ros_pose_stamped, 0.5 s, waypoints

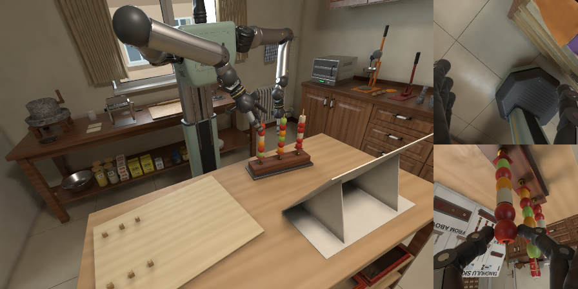R 479 -17 1080, 41 36 -84, -66 75 0, 26, tips 0 -23 145, 23 100 132, 0 21 146, -23 100 132. L 207 441 810, 17 2 -99, 49 -87 7, 126, tips 0 76 145, 23 -74 147, 0 -74 147, -23 -74 147. Base. Camera 1011 -546 1431, -75 44 -50, 55 83 -9
right_pose: {position: {x: 0.4790, y: -0.0175, z: 1.0796}, orientation: {x: -0.339, y: 0.897, z: 0.102, w: 0.266}}
right_gripper: {position: 0.0263}
right_thumb: {thumb_x: 0.0000, thumb_y: -0.0229, thumb_z: 0.1447}
right_index: {index_x: 0.0230, index_y: 0.0996, index_z: 0.1319}
right_middle: {middle_x: 0.0000, middle_y: 0.0211, middle_z: 0.1463}
right_ring: {ring_x: -0.0230, ring_y: 0.0999, ring_z: 0.1317}
left_pose: {position: {x: 0.2073, y: 0.4410, z: 0.8100}, orientation: {x: 0.963, y: 0.258, z: 0.083, w: 0.014}}
left_gripper: {position: 0.1261}
left_thumb: {thumb_x: 0.0000, thumb_y: 0.0757, thumb_z: 0.1449}
left_index: {index_x: 0.0230, index_y: -0.0741, index_z: 0.1465}
left_middle: {middle_x: 0.0000, middle_y: -0.0741, middle_z: 0.1465}
left_ring: {ring_x: -0.0230, ring_y: -0.0741, ring_z: 0.1465}
base: {forward: 0.0000, left: 0.0000, turn_left: 0.000}

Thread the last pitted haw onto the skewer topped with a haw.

right_pose: {position: {x: 0.4769, y: -0.0164, z: 1.0789}, orientation: {x: -0.339, y: 0.897, z: 0.102, w: 0.266}}
right_gripper: {position: 0.0300}
right_thumb: {thumb_x: 0.0000, thumb_y: -0.0251, thumb_z: 0.1448}
right_index: {index_x: 0.0230, index_y: 0.0996, index_z: 0.1321}
right_middle: {middle_x: 0.0000, middle_y: 0.0233, middle_z: 0.1465}
right_ring: {ring_x: -0.0230, ring_y: 0.1004, ring_z: 0.1314}
left_pose: {position: {x: 0.2073, y: 0.4409, z: 0.8100}, orientation: {x: 0.963, y: 0.258, z: 0.083, w: 0.013}}
base: {forward: 0.0000, left: -0.0001, turn_left: 0.000}
